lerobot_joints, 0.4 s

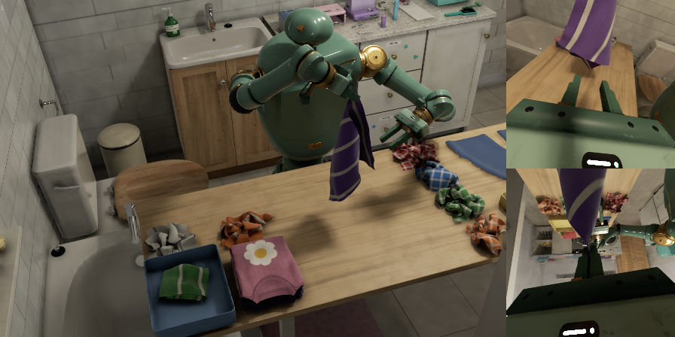R joints 122 18 -62 58 164 -117 172, 542 -26 468, -9 72 -69, -97 -22 -10, 2. L joints 55 44 -23 114 127 -82 -8, 503 120 246, 17 -91 -39, -98 -18 0, 36. Torso joints 239. Base. Camera 1736 -584 1243, -77 16 -62, 26 96 -7
{"right_j1.pos": 122.2, "right_j2.pos": 17.8, "right_j3.pos": -62.3, "right_j4.pos": 57.6, "right_j5.pos": 163.5, "right_j6.pos": -116.7, "right_j7.pos": 172.5, "right_grip.pos": 2, "left_j1.pos": 55.0, "left_j2.pos": 43.5, "left_j3.pos": -23.2, "left_j4.pos": 113.7, "left_j5.pos": 126.6, "left_j6.pos": -82.1, "left_j7.pos": -7.6, "left_grip.pos": 33, "t1.pos": 239.3, "forward.pos": 0.0, "left.pos": 0.0, "turn_left.pos": 0.0}

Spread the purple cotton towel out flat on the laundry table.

{"right_j1.pos": 122.3, "right_j2.pos": 17.8, "right_j3.pos": -62.4, "right_j4.pos": 57.6, "right_j5.pos": 163.5, "right_j6.pos": -116.7, "right_j7.pos": 172.5, "right_grip.pos": 3, "left_j1.pos": 54.9, "left_j2.pos": 43.5, "left_j3.pos": -23.2, "left_j4.pos": 113.7, "left_j5.pos": 126.6, "left_j6.pos": -82.1, "left_j7.pos": -7.6, "left_grip.pos": 33, "t1.pos": 239.3, "forward.pos": 0.1, "left.pos": 0.0, "turn_left.pos": 0.0}
